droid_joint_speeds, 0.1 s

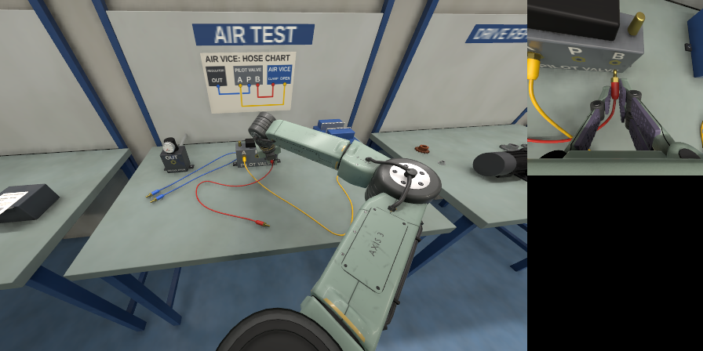R joints 38 103 -88 100 -107 77 44, 858 106 79, 55 -4 -83, 30 -92 24, 13. Torso joints 592. Base. Head 11 40. Camera 239 17 512, 75 15 -64, 20 -98 0

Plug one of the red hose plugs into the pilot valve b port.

[-0.10, -0.01, -0.02, -0.16, 0.01, -0.01, -0.07, 1.00, 0.000, 0.000, 0.000, 0.00, 0.00, 0.00]
